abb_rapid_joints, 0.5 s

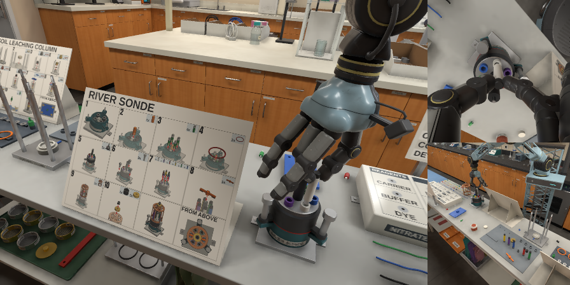R joints 23 54 -56 101 53 58 145, 391 -582 208, 0 4 -100, -42 91 3, 8, tips 0 -16 175, 30 103 174, 0 14 177, -30 95 177. Torso joints 605. Base. Camera 3 -413 480, 86 6 -51, 11 -99 6
MoveAbsJ [22.9,53.8,-55.6,100.7,52.7,58.1,144.8], vmax, fine, tool0;
g_MoveTo 7.5;
Set_thumb [0.0,-16.4,175.0];
Set_index [30.3,102.5,173.7];
Set_middle [0.0,14.4,177.3];
Set_ring [-30.3,95.0,176.6];
Set_torso [605.3];
Set_base [0.0,0.0,0.0];

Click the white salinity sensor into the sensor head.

MoveAbsJ [23.1,54.2,-55.2,100.5,53.0,57.8,144.8], vmax, fine, tool0;
g_MoveTo 0.0;
Set_thumb [0.0,5.8,164.1];
Set_index [30.3,107.7,170.1];
Set_middle [0.0,-19.7,158.2];
Set_ring [-30.3,95.7,176.1];
